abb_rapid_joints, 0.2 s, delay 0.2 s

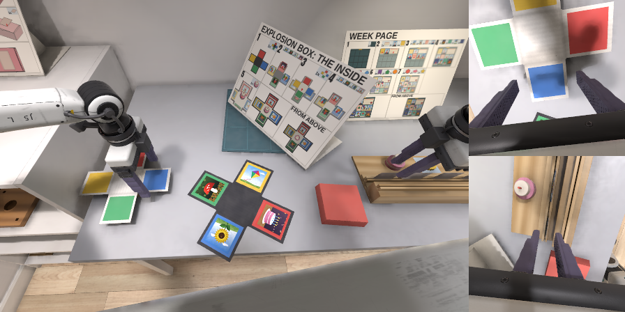R joints 74 97 -87 113 -97 70 118, 355 -494 113, 14 -3 -99, -97 17 -14, 28. L joints 92 35 -113 93 -89 68 -39, 480 175 61, 0 0 -100, 99 -11 0, 108. Torso joints 405. Base. Head -10 54. Camera 142 -13 564, 58 -10 -81, -17 -98 0
T_ROB_R: MoveAbsJ [74.1,97.0,-86.9,113.2,-97.3,70.3,117.7], vmax, fine, tool0;
T_ROB_R: g_MoveTo 28.0;
T_ROB_L: MoveAbsJ [91.9,34.6,-112.7,92.9,-89.3,68.2,-38.6], vmax, fine, tool0;
T_ROB_L: g_MoveTo 108.2;
Set_torso [404.6];
Set_base [0.0,0.0,0.0];
Set_head [-9.9,53.9];

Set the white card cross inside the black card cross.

T_ROB_L: MoveAbsJ [89.3,33.7,-113.4,91.2,-91.0,66.1,-39.1], vmax, fine, tool0;
Set_head [-9.9,53.8];
